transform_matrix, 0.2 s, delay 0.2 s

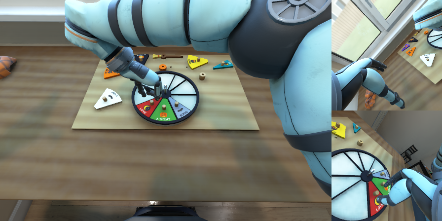R 516 47 852, 0 0 -100, -32 -95 0, 16, tips 12 20 105, 13 59 106, 6 36 62. L 453 365 1041, 0 0 -100, -100 0 0, 81, tips 13 10 103, 18 -89 104, 3 -90 105. Base. Head 0 35. Camera 268 3 1155, 54 0 -84, 0 -100 0
right matrix: 0.947 -0.322 0.003 0.516 -0.322 -0.947 0.000 0.047 0.003 -0.001 -1.000 0.852; gripper: 0.016; thumb: 0.012 0.020 0.105; index: 0.013 0.059 0.106; middle: 0.006 0.036 0.062
left matrix: 0.001 -1.000 -0.002 0.453 -1.000 -0.001 -0.002 0.365 0.002 0.002 -1.000 1.041; gripper: 0.081; thumb: 0.013 0.010 0.103; index: 0.018 -0.089 0.104; middle: 0.003 -0.090 0.105
base: 0.000 0.000 0.000
head: 0.001 0.619

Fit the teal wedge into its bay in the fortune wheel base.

right matrix: 0.992 -0.128 0.002 0.546 -0.128 -0.992 0.000 0.007 0.002 0.000 -1.000 0.889; thumb: 0.012 0.019 0.105
left matrix: 0.001 -1.000 -0.002 0.454 -1.000 -0.001 -0.003 0.365 0.003 0.002 -1.000 1.041
